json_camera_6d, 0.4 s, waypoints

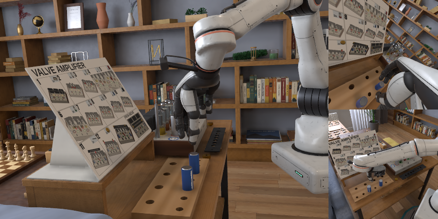R 68 68 889, 3 98 20, -21 -19 96, 39, tips 21 36 177, 34 97 178, 9 97 178, -14 57 94, -30 55 85. Base. Camera 1178, -6 -98 -20
{"arm": {"position": [0.068, 0.068, 0.889], "rotation": [-0.977, 0.069, -0.201, -0.211, -0.192, 0.958], "gripper": 0.039, "thumb": [0.021, 0.036, 0.177], "index": [0.034, 0.097, 0.178], "middle": [0.009, 0.097, 0.178], "ring": [-0.014, 0.057, 0.094], "little": [-0.030, 0.055, 0.085]}, "base": [0.000, 0.000, 0.000]}

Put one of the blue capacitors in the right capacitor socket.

{"arm": {"position": [0.058, 0.120, 0.848], "rotation": [-0.976, 0.063, -0.206, -0.214, -0.179, 0.960], "gripper": 0.039, "thumb": [0.021, 0.036, 0.177], "index": [0.034, 0.097, 0.178], "middle": [0.009, 0.097, 0.178], "ring": [-0.014, 0.057, 0.094], "little": [-0.030, 0.056, 0.084]}, "base": [0.000, 0.000, 0.000]}
